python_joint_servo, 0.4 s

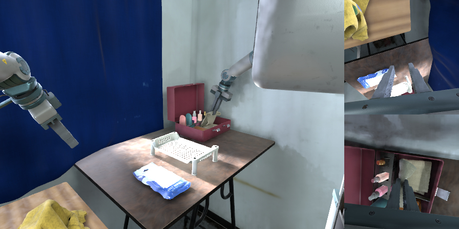R joints 31 83 -66 69 98 -34 87, 473 -798 115, 34 -9 -94, -90 24 -35, 8. L joints 72 39 -92 93 -87 49 -61, 642 90 212, 9 -54 -84, 93 -25 26, 39. Torso joints 879. Base. Camera 70 454 461, 47 -84 -27, -87 -49 1
right.servo_j([0.534, 1.441, -1.145, 1.208, 1.713, -0.602, 1.517])
right.gripper.move(0.008)
left.servo_j([1.262, 0.683, -1.598, 1.629, -1.520, 0.854, -1.072])
left.gripper.move(0.039)
torso.move(0.879)
base.move(0.000, 0.000, 0.000)

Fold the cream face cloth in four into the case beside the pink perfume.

right.servo_j([0.470, 1.445, -1.166, 1.227, 1.744, -0.492, 1.508])
right.gripper.move(0.005)
